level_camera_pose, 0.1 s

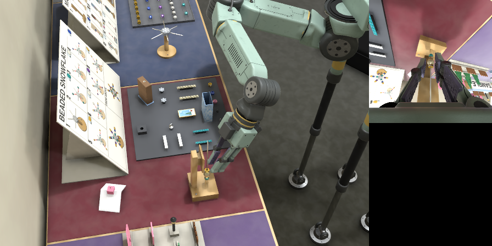R 81 1020 746, -43 87 -25, 50 0 -87, 20. Base. Camera 1110, 0 75 66, 100 0 0
R520755437457587475550500413020 B500500500

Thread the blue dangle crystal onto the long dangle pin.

R526754444464591480548500413024
